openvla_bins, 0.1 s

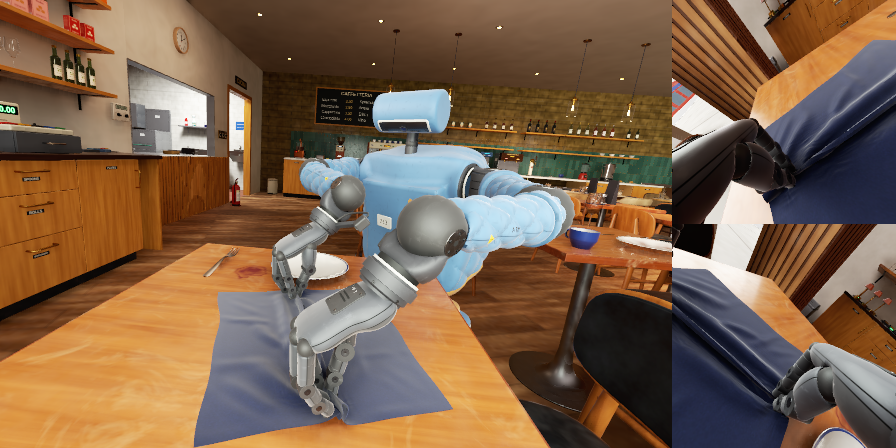R -85 130 612, -8 97 21, -94 0 -35, 0, tips 16 37 124, 24 48 124, 6 48 125, -13 48 121. L -16 189 363, -7 97 22, 96 1 27, 0, tips 16 -37 125, 24 -49 124, 6 -48 125, -13 -48 121. Camera 279, 7 -97 -21

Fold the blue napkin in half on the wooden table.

128 128 128 128 128 128 0 128 128 128 128 128 128 128 128 128 128 128 128 128 128 128 128 128 128 0 128 128 128 128 128 128 128 128 128 128 128 128
